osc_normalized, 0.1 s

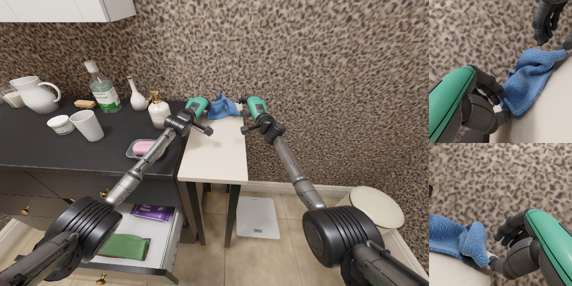R 793 -68 888, 74 39 -55, 56 8 82, 26, tips 15 26 124, 21 68 125, 4 67 125, -12 68 121, -27 70 109. L 762 87 876, 67 -14 -73, -67 30 -67, 14, tips 15 -34 123, 21 -63 125, 4 -63 125, -13 -58 122, -27 -60 109. Base. Head 4 35. Camera 155 6 1273, 72 6 -69, 7 -100 -1

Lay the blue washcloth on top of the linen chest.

[0.000, 0.000, 0.000, 0.000, 0.000, 0.000, 0.45, 0.000, 0.000, 0.000, 0.000, 0.000, 0.000, 0.000, 0.000, 0.000, 0.000, 0.000, 0.000, 0.000, 0.000, 0.000, 0.000, 0.000, 0.000, 0.000, 0.000, 0.000, 0.68, -0.001, 0.006, 0.001, 0.000, 0.000, 0.000, 0.000, 0.000, 0.000, 0.000, 0.000, 0.000, 0.000, 0.000, 0.000, 0.000, 0.000, 0.000, 0.000, 0.000]
